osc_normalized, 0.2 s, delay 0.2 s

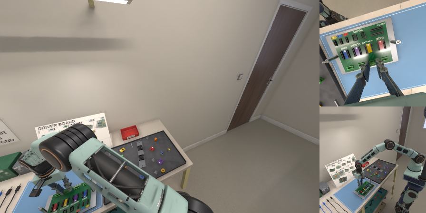R 475 441 54, 0 0 -100, 1 100 0, 22. Base. Camera 0 95 741, 78 -38 -51, -44 -90 0

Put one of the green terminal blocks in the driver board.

[0.000, -0.008, -0.019, 0.000, 0.000, 0.000, 1.00, 0.000, 0.000, 0.000]
